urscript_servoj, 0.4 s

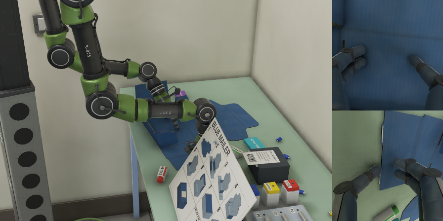R joints 17 1 83 -11 -77 -110, 454 -289 24, 1 46 -89, -11 88 46, 20, tips 0 -19 145, 12 17 146, -12 18 147. L joints -22 0 80 37 -55 84, 502 17 22, 38 1 -92, -7 -100 -4, 76, tips 0 47 146, 12 -46 147, -12 -46 147. Torso joints 758. Base. Camera -297 -1551 1043, 39 79 -48, 90 -44 0
servoj([0.2905, 0.0192, 1.4492, -0.1863, -1.3367, -1.9133]) # right
rq_move(216) # right
set_thumb([0.000, -0.019, 0.145]) # right
set_index([0.012, 0.017, 0.146]) # right
set_middle([-0.012, 0.018, 0.147]) # right
servoj([-0.3776, 0.0011, 1.3998, 0.6529, -0.9529, 1.4628]) # left
rq_move(102) # left
set_thumb([0.000, 0.047, 0.146]) # left
set_index([0.012, -0.046, 0.147]) # left
set_middle([-0.012, -0.046, 0.147]) # left
set_torso([0.758])
set_base([0.000, 0.000, 0.0000])

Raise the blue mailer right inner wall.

servoj([0.2616, 0.0122, 1.4461, -0.1863, -1.3278, -1.8779]) # right
rq_move(214) # right
set_thumb([0.000, -0.020, 0.146]) # right
set_index([0.012, 0.018, 0.146]) # right
set_middle([-0.012, 0.018, 0.146]) # right
servoj([-0.3777, 0.0137, 1.3411, 0.6669, -0.9242, 1.4329]) # left
rq_move(90) # left
set_thumb([0.000, 0.054, 0.146]) # left
set_middle([-0.012, -0.043, 0.148]) # left
set_torso([0.757])
set_base([0.000, 0.000, 0.0001])
